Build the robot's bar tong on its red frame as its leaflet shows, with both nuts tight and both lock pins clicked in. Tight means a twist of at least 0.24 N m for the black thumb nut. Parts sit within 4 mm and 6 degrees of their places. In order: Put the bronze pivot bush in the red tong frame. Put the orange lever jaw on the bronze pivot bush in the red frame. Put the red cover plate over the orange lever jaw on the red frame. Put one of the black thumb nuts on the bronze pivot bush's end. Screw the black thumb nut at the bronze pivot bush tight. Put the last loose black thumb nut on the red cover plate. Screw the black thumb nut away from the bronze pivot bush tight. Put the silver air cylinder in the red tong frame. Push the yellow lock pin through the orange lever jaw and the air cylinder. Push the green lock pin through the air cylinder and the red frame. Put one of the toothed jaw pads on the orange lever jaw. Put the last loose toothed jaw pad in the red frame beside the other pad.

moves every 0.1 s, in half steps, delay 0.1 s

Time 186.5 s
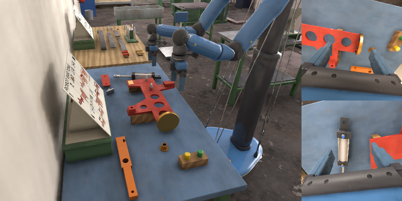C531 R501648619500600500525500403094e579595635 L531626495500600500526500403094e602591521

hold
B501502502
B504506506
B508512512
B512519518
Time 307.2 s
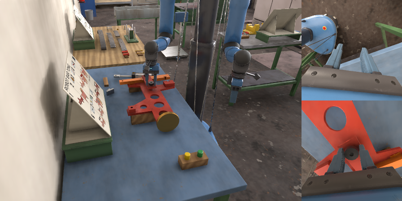C531 R499658559500600500400500509042e524609634 L608652506500600500466500406046e620608583

R501500502500492500500
R501500502500452500500
R501500502500408500500
R500500500500388500500
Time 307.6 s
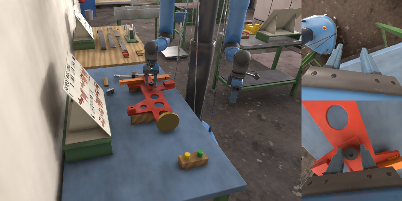C531 R499659559500600500402500482042e524609635 L607652506500600500466500406046e620608583

R500500500500386500500
R500500500500386500500
R500500500500386500500
R500500500500384500500
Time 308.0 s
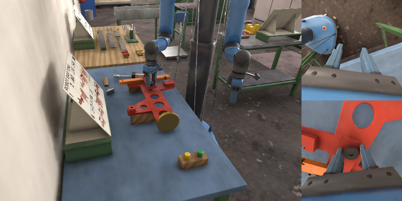C531 R499659559500600500451500413042e524609634 L607652505500600500466500406046e620608583

R501500502500384500500
R501500502500386500500
R498498501500386500500
R499498498500386500500
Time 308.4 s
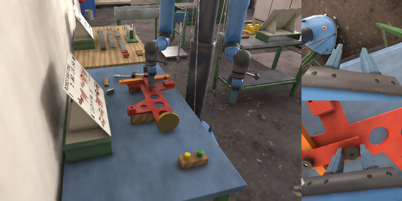C531 R499659559500600500537500407042e524609634 L608652506500600500466500406046e620608583

R501498497500386500500
R500500500500386500500
R500500500500386500500
R500500500500386500500
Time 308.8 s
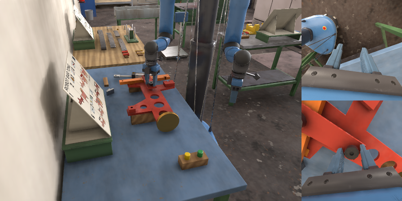C531 R499659559500600500595500469042e524609634 L607652505500600500466500406046e620608583

R500500500500384500500
R498500501500386500500
R500500500498386501500
R500500500498386501500
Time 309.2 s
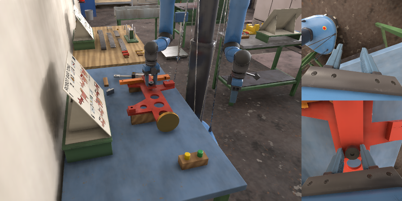C531 R499659559500600500584500555042e524609634 L608652506500600500466500406046e620608583

R501500502500386500500
R501498502500386500500
R500498500500386500500
R498500501500386500500
